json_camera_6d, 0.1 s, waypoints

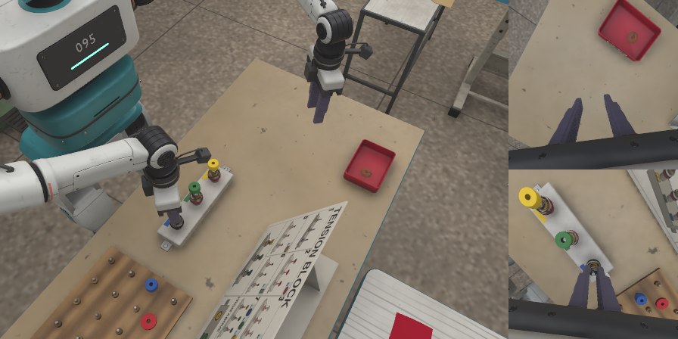R -185 105 941, -3 56 83, 23 81 -54, 13. L 161 -153 1062, -3 56 83, 21 81 -54, 44. Base. Camera 915, 3 -56 -83
{"right": {"position": [-0.185, 0.105, 0.941], "rotation": [0.973, -0.170, 0.155, 0.228, 0.810, -0.540], "gripper": 0.013}, "left": {"position": [0.161, -0.153, 1.062], "rotation": [0.978, -0.154, 0.143, 0.207, 0.813, -0.545], "gripper": 0.044}, "base": [0.000, 0.000, 0.000]}

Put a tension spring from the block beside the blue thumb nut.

{"right": {"position": [-0.185, 0.100, 0.934], "rotation": [0.972, -0.173, 0.157, 0.231, 0.807, -0.544], "gripper": 0.010}, "left": {"position": [0.161, -0.153, 1.062], "rotation": [0.978, -0.154, 0.143, 0.207, 0.813, -0.545], "gripper": 0.044}, "base": [-0.001, 0.000, 0.000]}
